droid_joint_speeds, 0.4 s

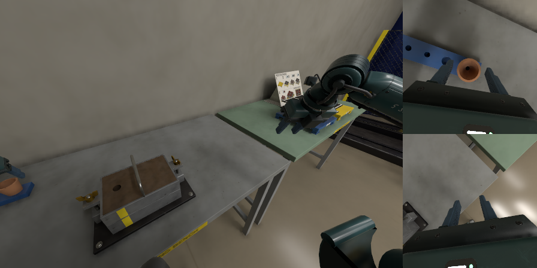R joints 119 88 -94 121 -96 93 49, 403 -414 241, 42 -12 -90, -29 -96 -1, 44. L joints 74 58 -69 55 -110 68 21, 606 559 79, 39 17 -90, 40 -92 0, 74. Torso joints 380. Base. Camera 115 -25 478, 80 -24 -55, -28 -96 0

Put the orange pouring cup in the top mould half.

[0.00, 0.00, 0.00, 0.00, 0.00, 0.00, 0.00, 0.60, -0.08, -0.01, -0.01, -0.01, 0.00, -0.09, 0.01, 0.33, 0.000, 0.000, 0.000, 0.000]
